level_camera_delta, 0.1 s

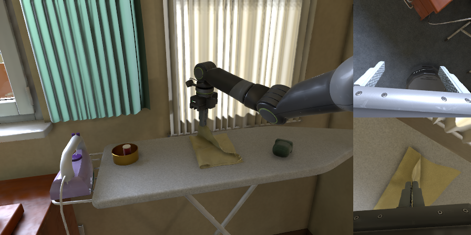R 89 364 868, -4 100 7, 74 -2 68, 2. L -369 447 255, 0 100 0, 57 0 82, 110. Camera 1342, -2 36 93, 100 5 0

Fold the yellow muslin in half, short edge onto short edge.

R534498527504494504498 L500500500500500500500
